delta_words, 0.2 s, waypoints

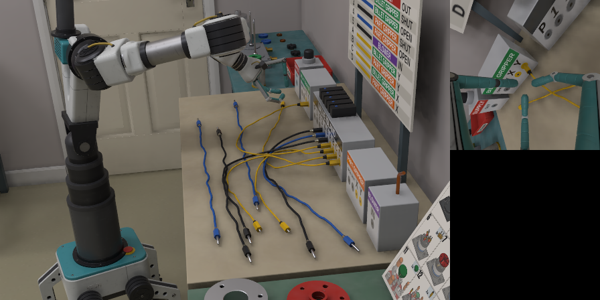R 164 792 1971, 75 65 17, -63 76 -16, 30, tips 0 -22 167, 18 10 168, -18 10 167. Base. Camera 877, -3 45 89, 100 6 0

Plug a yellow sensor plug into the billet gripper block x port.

R left 7 down 9 away 12 tipnear 1 ccw 10 tipleft 2 close 1t500500500i500500500m500499500 B500500500
